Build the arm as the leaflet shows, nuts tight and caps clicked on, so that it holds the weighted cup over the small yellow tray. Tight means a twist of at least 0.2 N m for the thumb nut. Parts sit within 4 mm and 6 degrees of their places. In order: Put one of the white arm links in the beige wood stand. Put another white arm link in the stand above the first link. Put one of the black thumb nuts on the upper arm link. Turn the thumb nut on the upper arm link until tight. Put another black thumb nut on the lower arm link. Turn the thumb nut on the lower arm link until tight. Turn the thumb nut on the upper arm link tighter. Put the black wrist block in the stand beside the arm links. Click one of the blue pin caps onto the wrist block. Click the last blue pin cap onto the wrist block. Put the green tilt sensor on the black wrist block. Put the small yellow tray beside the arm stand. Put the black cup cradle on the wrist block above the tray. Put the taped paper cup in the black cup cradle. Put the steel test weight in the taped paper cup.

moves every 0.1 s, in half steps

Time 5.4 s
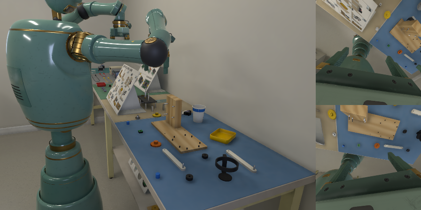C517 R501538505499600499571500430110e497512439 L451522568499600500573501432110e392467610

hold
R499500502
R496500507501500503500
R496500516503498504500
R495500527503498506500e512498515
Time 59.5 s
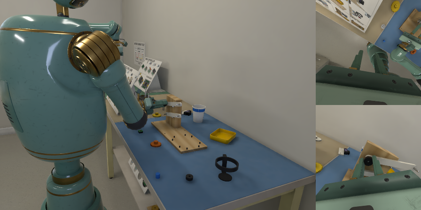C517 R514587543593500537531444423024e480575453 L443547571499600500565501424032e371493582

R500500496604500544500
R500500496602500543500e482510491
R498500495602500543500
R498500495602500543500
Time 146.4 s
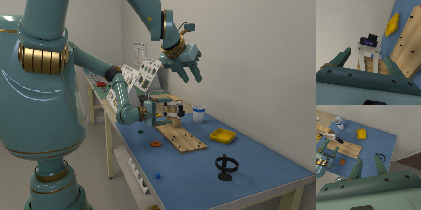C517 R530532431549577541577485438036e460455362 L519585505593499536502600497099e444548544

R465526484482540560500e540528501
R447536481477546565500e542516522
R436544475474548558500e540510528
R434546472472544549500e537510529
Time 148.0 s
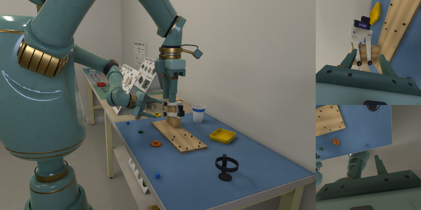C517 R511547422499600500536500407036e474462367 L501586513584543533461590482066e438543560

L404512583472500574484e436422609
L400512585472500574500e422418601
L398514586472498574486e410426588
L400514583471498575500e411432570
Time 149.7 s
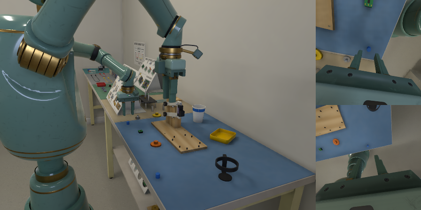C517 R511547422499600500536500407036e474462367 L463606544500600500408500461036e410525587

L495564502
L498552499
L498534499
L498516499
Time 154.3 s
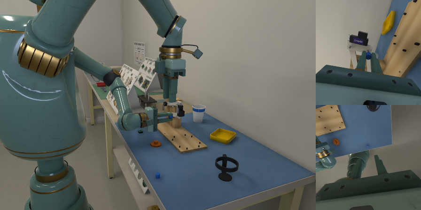C517 R511547422499600500536500407036e474462367 L521592506593499537502600498015e443553541

L507500504
hold
hold
hold
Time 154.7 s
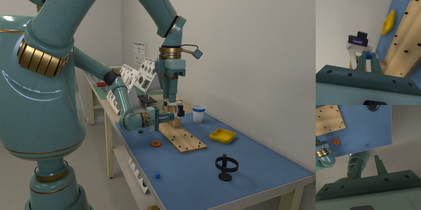C517 R511547422499600500536500407036e474462367 L522592507593499537502600498015e444552541

L507498504
L512498507
L514498507499500502500
L512498507
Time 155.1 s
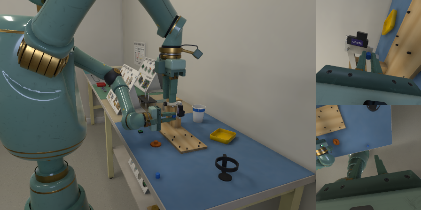C517 R511547422499600500536500407036e474462367 L524592508593500537501600498015e444551541

L512498507
L512498507
hold
hold
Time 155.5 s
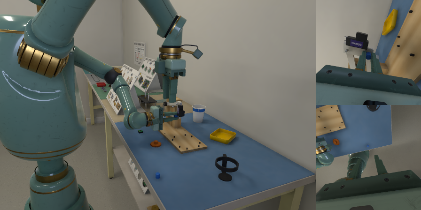C517 R511547422499600500536500407036e474462367 L526592509593500537501600498015e445550540

L501498503
hold
hold
L506498506
L511498506
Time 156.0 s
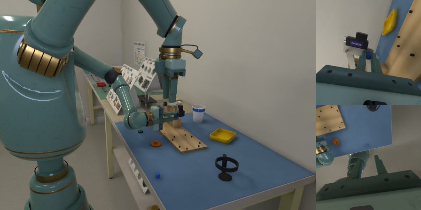C517 R511547422499600500536500407036e474462367 L526592509593500537501600498015e445550540

L512498507
hold
hold
L504498505
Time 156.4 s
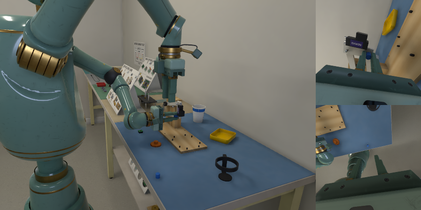C517 R510546422499600500536500407036e474462367 L526592509593500537501600498015e445550540

L497498501
hold
L497498501
hold
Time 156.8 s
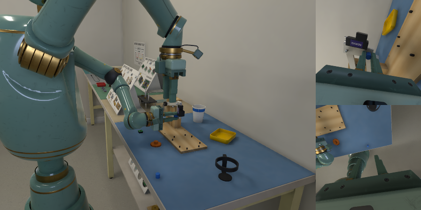C517 R511547422499600500536500407036e474462367 L526592509593500537501600498015e445551540

hold
L497498501501498498515
hold
L497498501500500500500
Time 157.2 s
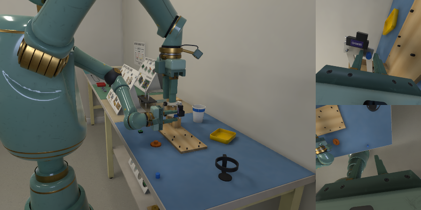C517 R511547422499600500536500407036e474462367 L526592509593499537502600498030e445551540

hold
L496500498
L480500491
L458500485499500502500e491510509
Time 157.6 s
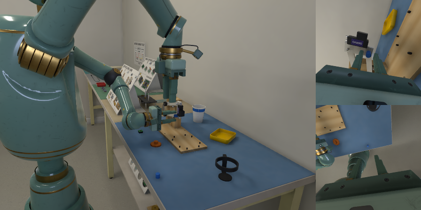C517 R511547422499600500536500407036e474462367 L523592508593500537501600498030e444551541

L436500475501500512500e487510516
L427500468502500522500e484510521
L443494475503502533500
L469488486504502540504
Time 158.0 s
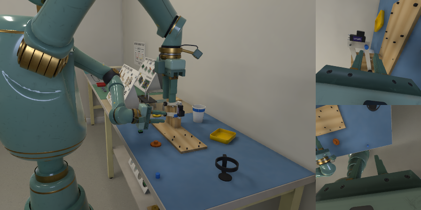C517 R511547422499600500536500407036e474462367 L510591502591518536481598499032e441552546

L485486494505502534500
L492490498501502523497
L496494498501502512500
L498496499
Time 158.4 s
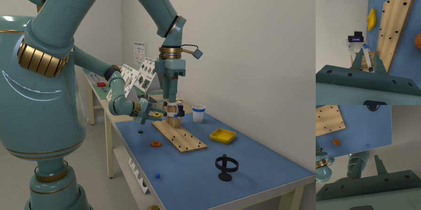C517 R511547422499600500536500407036e474462367 L509590502588531535467594501031e442548549

hold
L500498500
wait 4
B499498498
B498492492
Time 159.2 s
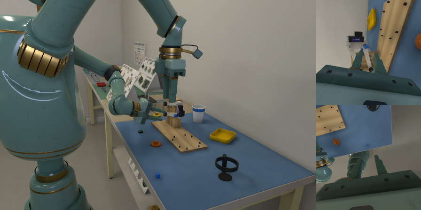C517 R511547421499600499536500407036e474462366 L509590501588531535467594501031e442548548

B496484484
B494476477
B492470470
B490465464
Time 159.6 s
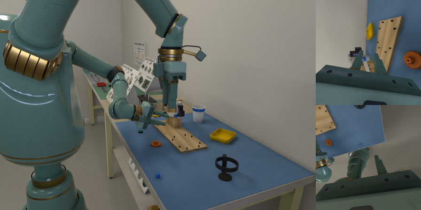C517 R509547403499600500529500404036e469462351 L513590483591531529467594503031e450548535

B489461461
B488460459
B488460459
B489461461
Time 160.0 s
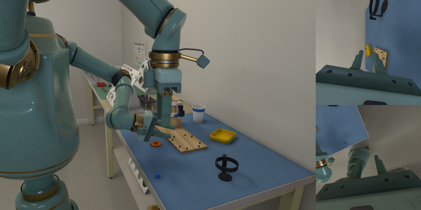C517 R503547371499600500517500402036e456462325 L517590450594531518468594507031e460548509

B490465465
L499500502499500502500 B492470470
B494477477
L500498504500500500500 B496485485
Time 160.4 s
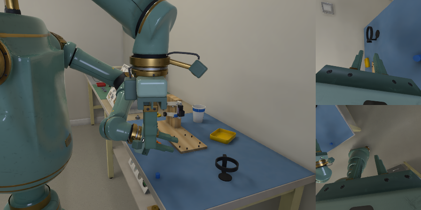C517 R496547347499600500508500400036e445462306 L517590425595531509468594510031e466548489

B498493493
L500500504
hold
hold
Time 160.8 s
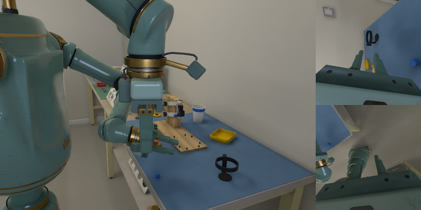C517 R495547345499600500507500400036e443462303 L516590422595531508468594510031e466548487

hold
hold
hold
L496494500505502516500
